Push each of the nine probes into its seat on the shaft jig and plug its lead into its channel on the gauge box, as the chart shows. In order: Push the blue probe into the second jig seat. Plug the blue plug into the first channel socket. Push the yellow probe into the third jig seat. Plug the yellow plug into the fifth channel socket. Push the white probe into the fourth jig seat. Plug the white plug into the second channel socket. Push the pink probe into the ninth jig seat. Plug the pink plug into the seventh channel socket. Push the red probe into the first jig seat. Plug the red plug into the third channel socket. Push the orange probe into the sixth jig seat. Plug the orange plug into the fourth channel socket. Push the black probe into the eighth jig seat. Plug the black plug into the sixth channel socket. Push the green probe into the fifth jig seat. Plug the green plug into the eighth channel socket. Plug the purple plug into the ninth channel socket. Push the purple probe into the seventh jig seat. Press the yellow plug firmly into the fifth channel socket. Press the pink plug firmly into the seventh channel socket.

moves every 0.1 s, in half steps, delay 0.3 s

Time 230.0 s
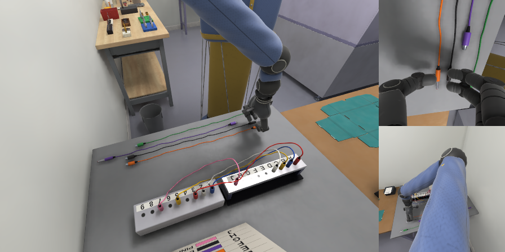C547 R573650392509597521469483594021t500478659i515521660m485521660e483496387

R510518499500502500500
R508518499
R504520501
R502518502
R502514502
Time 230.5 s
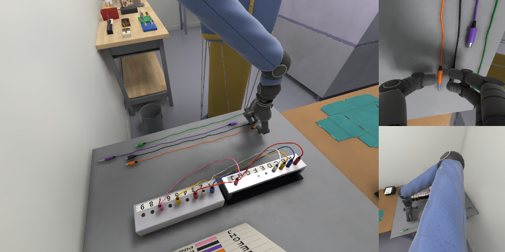C547 R575654392510597521471482594021t500478659i515521660m485521660e485499386

R502512502
R502512502
hold
Rt500499501
hold
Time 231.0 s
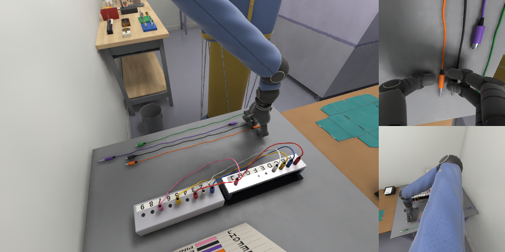C547 R576659392510597521471482594020t500478658i515521660m485521660e486503386

Rt500498502
hold
Rt500503502i500495500m500495500
hold
Rt500503501i500495500m500495500
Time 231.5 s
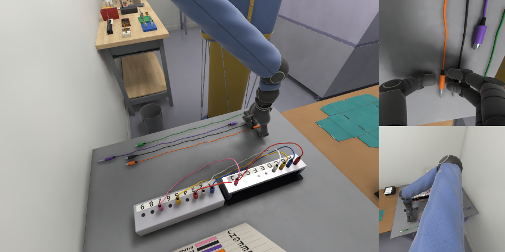C547 R576659392510597521471483594019t500479657i515521660m485521660e486504386

Rt500502501i500495500m500495500
Rt500502501i500495500m500495500
Rt500502501i500495500m500495500
Rt500498501i500494500m500499500
Rt500499500i500499499m500499499
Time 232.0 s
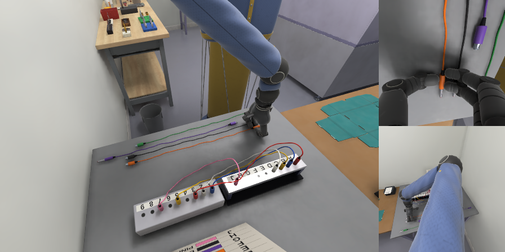C547 R576659392510597521471483594008t500483658i515514660m485514660e486504386

Rt500501499i500499498m500498498
Rt500502499
Rt500503500i500498499m500497499
hold
hold
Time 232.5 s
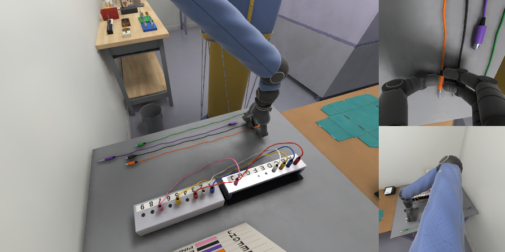C547 R576659392510597521471483594006t500484657i515512660m485512660e486504386

R502496502
R502490502e502490500
R502480502
R502468500
R499450490500504500500
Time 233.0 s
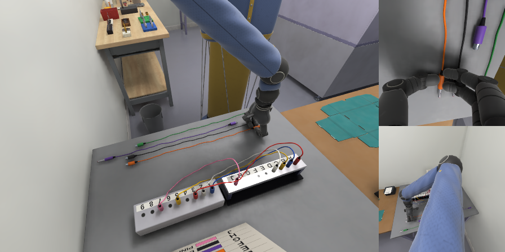C547 R576659392510597521471483594005t500484658i515512660m485512660e486504386

R497432478502508500500
R493426467506526497500i500498500
R489432457511546494500e424486518
R487442453515556492500t500503498i500498499
R489448451515556492500
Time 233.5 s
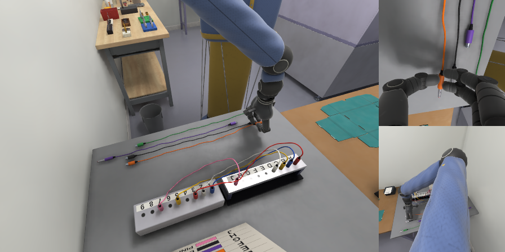C547 R575647389511597521475482595005t500484658i515512660m485512660e483496387

R489452453517556493500
R491454453519554493500
R491456451521554493500e435530522
R489458451523554492500e435528522
R488458449525554492500
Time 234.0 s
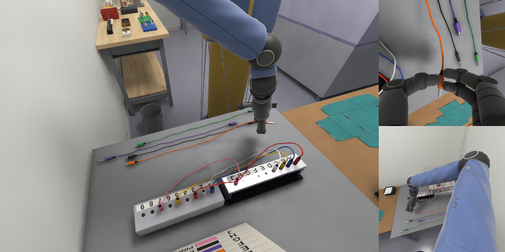C547 R572633376529593524522469593005t500484658i515511660m485512660e462496392

R489458451527552494500
R489462451529550494500
R491460451529550494500
R491460451533548493500
R491460451533548493500
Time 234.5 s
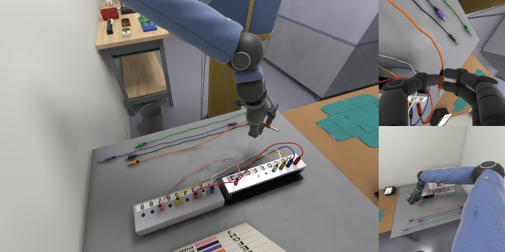C547 R568622363546585526558449564005t500484658i515511660m485512660e446503398

R489462451536546495500
R489460451538544494500e481536511
R491462451540544494500e485536510
R491462451540542494500
R491462451542540494500
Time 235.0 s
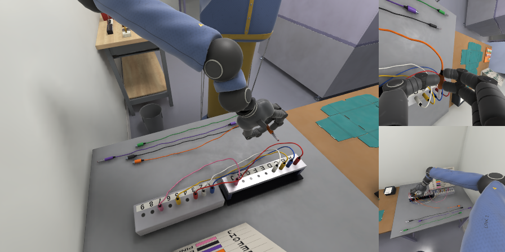C547 R565611350562574527573433516005t500484658i515511660m485512660e437513402

R491464451544540493500
R491466451545538493500
R489466451546536495500
R491468451548534495500
R491470451547532493500
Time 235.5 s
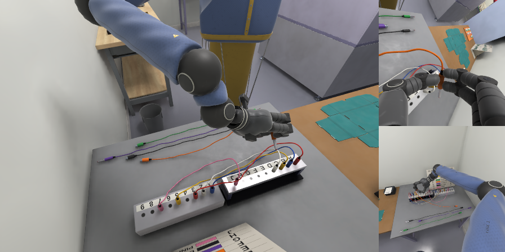C547 R562602336576560527565434463005t500484658i515511660m485512660e434523405

R491474451549530493500
R490478449550528495500
R493496451552526494500
R494520458552526494500
R496562476551524492500
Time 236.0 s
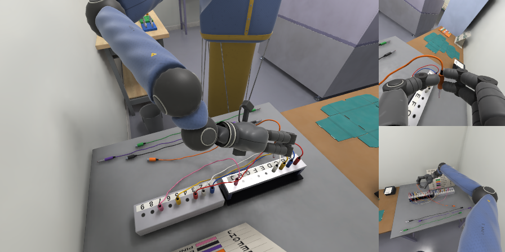C547 R558594323586543526545457422005t500484658i515511660m485512660e437534404

R499594494549520493500e542576500
R503602504534512495500
R503584504t500504498i500498500
R505562503502502500500
R503544504i500499500
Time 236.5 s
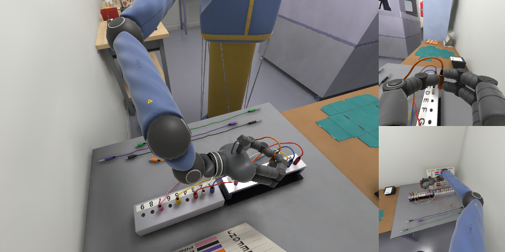C547 R557607315593527524526497403005t500484658i515511660m485512660e447548403

R501524508t500503498m500498499
R500508514
R497502519
R497498519
R498498512
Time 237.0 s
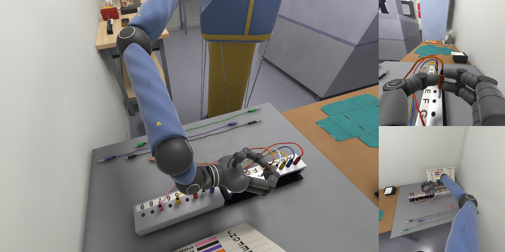C547 R556621316594525524525499403005t500484658i515512661m485512661e452555402

hold
R505498503
hold
hold
hold
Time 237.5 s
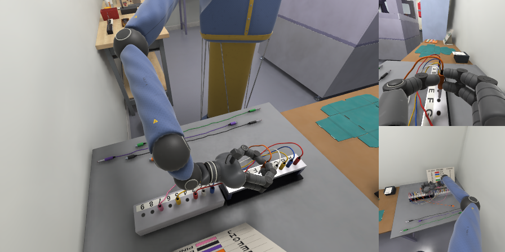C547 R556621318594526523524499403005t500484658i515512661m485512661e449557405

R505502505498500500500
R507510507
R509514507498498500500
R509514505498498500500
R507512503
R505510503
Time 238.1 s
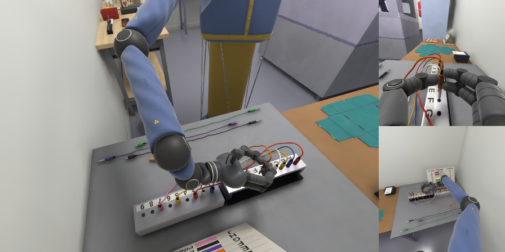C547 R556623319594526523525498403005t500484658i515512661m485512661e449558405

R503506504
R503506504
R503506504
R503504504
hold
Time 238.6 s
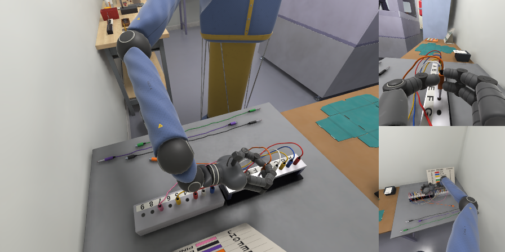C547 R557626319594526524525497403005t500484658i515512661m485512661e451559404

Rt500502499i500497498m500496498
R502498502
hold
Ri500496498
R500498502t500505497i500495497m500494497
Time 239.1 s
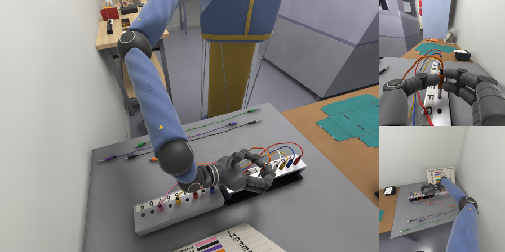C547 R557627319594526524525497403005t500484658i515511661m485512661e451559404

R496498501t500506497i500494497
R494500501
R494502501m500494497
R496504501t500507497
R498502500
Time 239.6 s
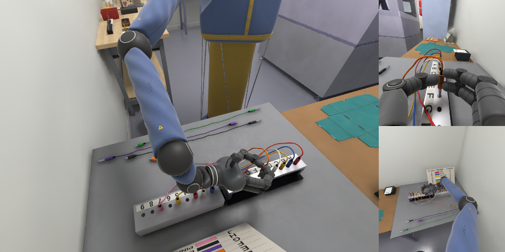C547 R556627319594526524525497403005t500484658i515511660m485512660e451559404

R500504502
R502504502t500508496i500494497m500493497
Ri500493496m500492496
Ri500494497
Rt500509495i500493496
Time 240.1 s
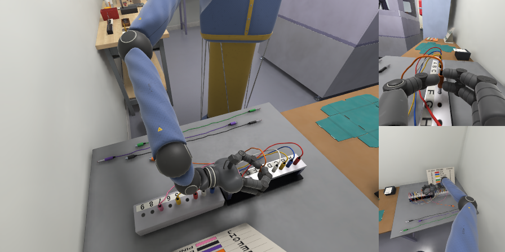C547 R555629319594526524525497403005t500484659i515510660m485512661e452559404

Ri500492496m500491496
Rt500510494m500491495
hold
R502500502
R502506502
R503510504
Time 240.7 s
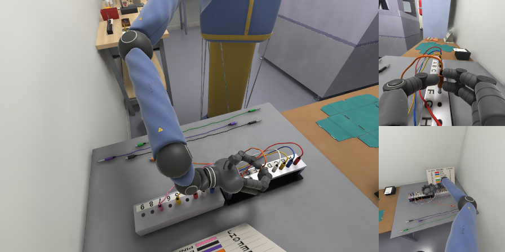C547 R555629319594526524525498403005t500484659i515510661m485511661e452559404

R503514504
R502514502498500502500
R502514502496500513500
R503516504493500523500
R503518504492500527500
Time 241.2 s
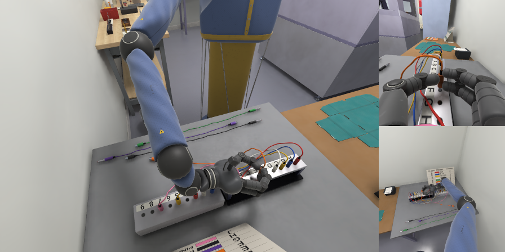C547 R555631319594526524525497403004t500484659i515510661m485511661e454559403

R503518504492500526500
R503516504495500519500
R503516504
hold
R503512504
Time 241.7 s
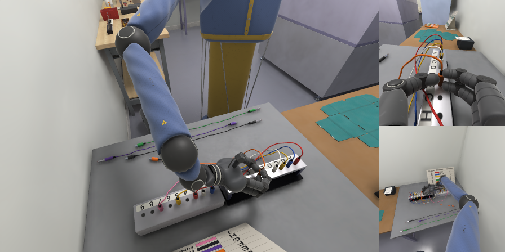C547 R555634318587544522526497403004t500484659i515510660m485511661e451555403

hold
hold
R503506504t500509495i500494497m500493497
R501502504t500502497i500502498m500501498
Rt500494500i500510500m500509499
R503500504t500491501i500513501m500512500
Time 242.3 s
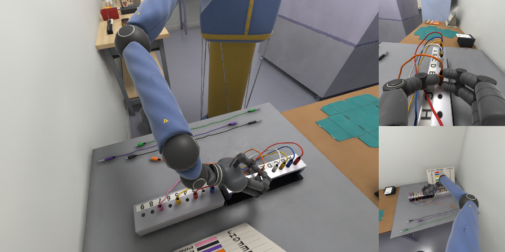C547 R555635318586546522526497404004t500484659i515510660m485511660e451554403

R503488506t500491500i500512501m500511501
R503476508t500495500i500506501
R503462508t500499499i500502500
R505452505
R505442503e488474498
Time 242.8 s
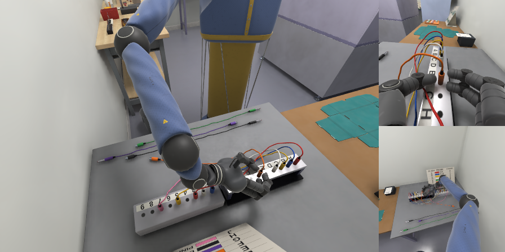C547 R555635318586546522526498403023t500476659i515522660m485521660e450555403

R503438504e487470496
R496440503e490472498
R492448499e493476497
R496468499e503484493
Re509494495
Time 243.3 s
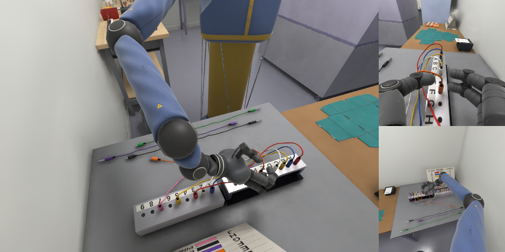C547 R555623319586546522526497403026t500475658i515524660m485523660e445550404

hold
hold
R486478504i500499500
R467458507499502504500
R432448516499506520500
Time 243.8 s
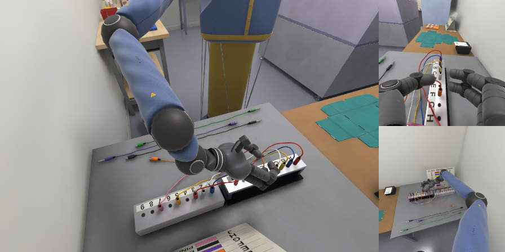C547 R554616319586546522526497403026t500475658i515524660m485523660e443547404

R401458527499510536500e424430530
R384482536497512545500
R381514542497512549500
R385536544498512551500
R385544542498512551500e454454529
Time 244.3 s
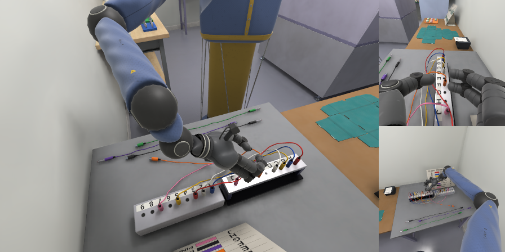C547 R540608321580557518522500402026t500475658i515523660m485523660e430539409

R387548543497512549500e459458526
R387550545499512549500e467466525
R389552545500512551500e480462513
R391554543498512551500e487448506
R391556543498512551500e496434499
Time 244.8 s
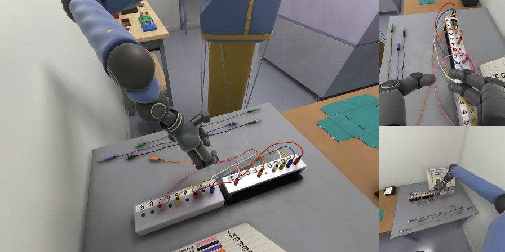C547 R509617332551586508509504400026t500475658i515523660m485523660e413526420

R391558543497514549500e499448496
R391562541497514549500e507472491
R397566540499512547500
R418560533499508535500
R439558523499504520500
